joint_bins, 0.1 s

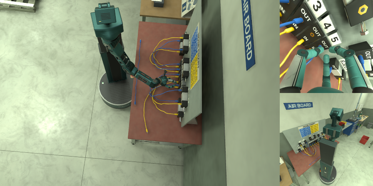R joints -46 19 61 58 -65 -7, 366 500 153, 31 90 -32, 87 -13 47, 18, tips 0 -17 152, 15 9 152, -15 9 152. Torso joints 837. Base. Camera 973 -48 2122, -29 10 -95, 25 97 3

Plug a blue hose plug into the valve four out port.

128 124 139 124 125 137 20 128 128 128 128 128 128 128 128 128 128 128 128 128
